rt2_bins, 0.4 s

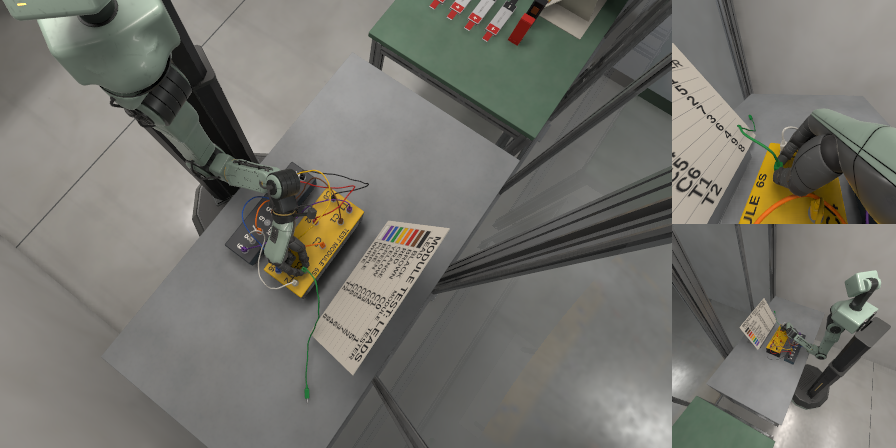R 496 101 122, 58 23 -78, 36 -93 0, 0, tips 18 42 149, 22 68 150, 8 54 75, -14 52 67. Base. Camera 659 122 1289, -19 11 -98, 46 89 0

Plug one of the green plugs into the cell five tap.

0 128 129 126 128 128 128 239 125 93 141 122 165 143 128 127 136 128 126 134 128 128 128
